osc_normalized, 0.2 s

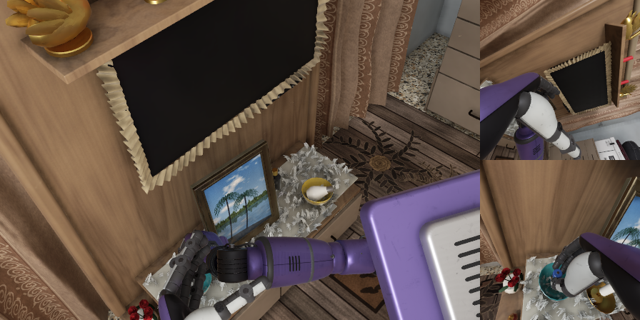R 913 90 110, 19 32 -93, 86 -51 0, 24, tips 26 54 217, 42 104 219, 11 105 219, -18 75 98, -39 73 89. L 634 121 595, 8 -98 17, -98 -4 21, 168, tips 26 19 216, 37 -182 218, 7 -183 219, -22 -184 213, -49 -181 180. Camera 229 394 1494, 50 -42 -76, -70 -71 -7

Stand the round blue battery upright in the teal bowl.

[-0.001, -0.002, -0.114, 0.000, 0.000, 0.000, 0.89, 0.000, 0.000, 0.000, 0.000, 0.000, 0.000, 0.000, 0.000, 0.000, 0.000, 0.000, 0.000, 0.000, 0.000, 0.000, 0.000, 0.000, 0.000, 0.000, 0.000, 0.000, -1.00, 0.000, 0.000, 0.000, 0.000, 0.000, 0.000, 0.000, 0.000, 0.000, 0.000, 0.000, 0.000, 0.000, 0.000, 0.000]
